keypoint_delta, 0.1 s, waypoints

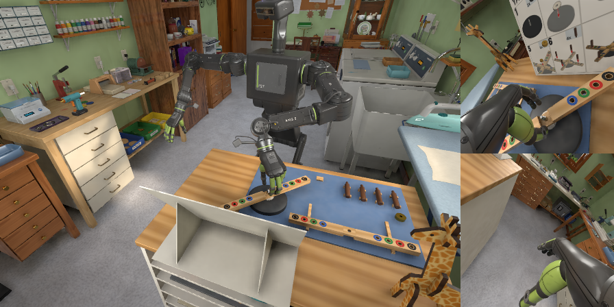R -315 640 1145, 0 100 0, -54 0 -84, 96, tips 15 -12 123, 21 106 124, 4 106 125, -13 107 122, -28 104 102. L 125 581 639, 0 100 0, -41 0 91, 44, tips 15 -18 124, 24 -76 125, 6 -76 125, -10 -40 66, -21 -39 59. Base. Camera 1503, -2 56 83, 100 3 0

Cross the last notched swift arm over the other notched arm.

R501500500499500499499499499t500500500 L509473500503500496499500504t500500500i500500500m500498500r500500500l501500499 B500500500
